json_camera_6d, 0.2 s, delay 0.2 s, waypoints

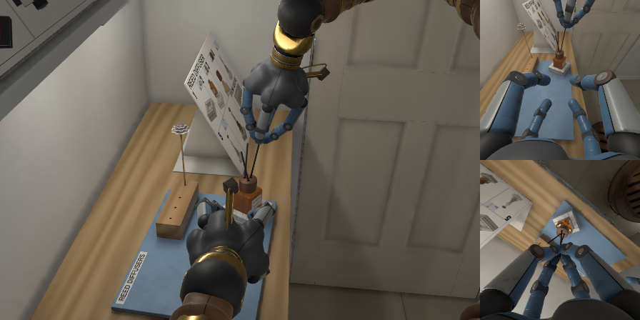R 47 -56 1109, -22 73 65, -29 59 -76, 0, tips 0 -9 180, 10 0 180, 0 10 180, -10 0 180. L -8 127 927, 9 -13 99, 75 -64 -16, 60, tips 0 40 179, 40 0 179, 0 -40 179, -40 0 179. Camera 787, 2 -85 -53
{"right": {"position": [0.047, -0.056, 1.109], "rotation": [0.931, 0.355, -0.084, -0.291, 0.586, -0.756], "gripper": 0.000, "thumb": [0.000, -0.009, 0.180], "index": [0.010, 0.000, 0.180], "middle": [0.000, 0.010, 0.180], "ring": [-0.010, 0.000, 0.180]}, "left": {"position": [-0.008, 0.127, 0.927], "rotation": [-0.657, -0.753, -0.041, 0.748, -0.644, -0.158], "gripper": 0.060, "thumb": [0.000, 0.040, 0.179], "index": [0.040, 0.000, 0.179], "middle": [0.000, -0.040, 0.179], "ring": [-0.040, 0.000, 0.179]}}

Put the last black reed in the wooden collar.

{"right": {"position": [0.047, -0.046, 1.121], "rotation": [0.933, 0.349, -0.087, -0.290, 0.588, -0.755], "gripper": 0.000, "thumb": [0.000, -0.004, 0.177], "index": [0.005, 0.000, 0.177], "middle": [0.000, 0.002, 0.176], "ring": [-0.005, 0.000, 0.178]}, "left": {"position": [-0.007, 0.128, 0.927], "rotation": [-0.655, -0.754, -0.037, 0.750, -0.644, -0.153], "gripper": 0.060, "thumb": [0.000, 0.040, 0.179], "index": [0.039, 0.000, 0.179], "middle": [-0.001, -0.040, 0.179], "ring": [-0.040, 0.000, 0.179]}}
